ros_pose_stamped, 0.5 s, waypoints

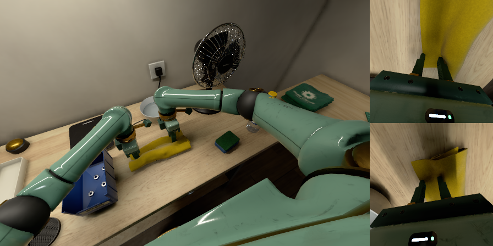R 474 -137 19, -14 -1 -99, -99 0 14, 31. L 459 31 16, -5 0 -100, -100 -1 5, 31. Base. Head -25 50. Camera 115 -33 556, 58 -27 -77, -42 -91 0
right_pose: {position: {x: 0.4735, y: -0.1370, z: 0.0192}, orientation: {x: 0.705, y: -0.705, z: -0.049, w: 0.053}}
right_gripper: {position: 0.0308}
left_pose: {position: {x: 0.4589, y: 0.0315, z: 0.0163}, orientation: {x: 0.709, y: -0.705, z: -0.018, w: 0.017}}
left_gripper: {position: 0.0311}
base: {forward: 0.0000, left: 0.0000, turn_left: 0.000}
head: {pan: -0.437, tilt: 0.871}

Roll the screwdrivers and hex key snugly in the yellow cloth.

right_pose: {position: {x: 0.4706, y: -0.1367, z: 0.0157}, orientation: {x: 0.705, y: -0.705, z: -0.048, w: 0.053}}
right_gripper: {position: 0.0226}
left_pose: {position: {x: 0.4553, y: 0.0313, z: 0.0132}, orientation: {x: 0.709, y: -0.704, z: -0.021, w: 0.018}}
left_gripper: {position: 0.0231}
base: {forward: 0.0000, left: -0.0001, turn_left: 0.000}
